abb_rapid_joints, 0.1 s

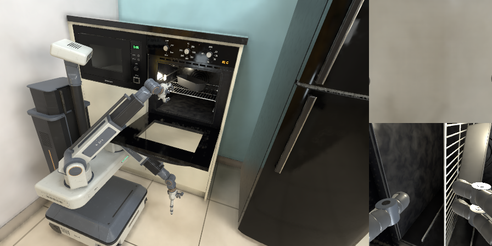R joints -46 133 152 35 -77 -30, 364 353 1011, 9 90 -43, 0 43 90, 45, tips 0 -31 145, 12 31 147, -12 31 146. L joints 0 57 101 0 -43 90, 542 170 205, 23 0 -97, 0 -100 0, 126, tips 0 75 145, 12 -74 147, -12 -74 147. Torso joints 220. Camera 768 -725 1422, -22 85 -47, 95 30 11
T_ROB_R: MoveAbsJ [-46.2,132.6,151.6,35.0,-76.6,-30.2], vmax, fine, tool0;
T_ROB_R: g_MoveTo 44.9;
T_ROB_R: Set_thumb [0.0,-31.3,145.4];
T_ROB_R: Set_index [11.5,30.8,146.8];
T_ROB_R: Set_middle [-11.5,30.6,146.5];
T_ROB_L: MoveAbsJ [-0.1,56.6,101.1,-0.2,-43.2,90.2], vmax, fine, tool0;
T_ROB_L: g_MoveTo 126.1;
T_ROB_L: Set_thumb [0.0,75.1,145.4];
T_ROB_L: Set_index [11.5,-74.1,146.5];
T_ROB_L: Set_middle [-11.5,-74.1,146.5];
Set_torso [220.0];

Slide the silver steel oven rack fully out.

T_ROB_R: MoveAbsJ [-51.7,132.2,178.3,29.9,-74.9,-27.0], vmax, fine, tool0;
T_ROB_R: g_MoveTo 45.6;
T_ROB_R: Set_index [11.5,31.5,146.2];
T_ROB_R: Set_middle [-11.5,31.2,146.7];
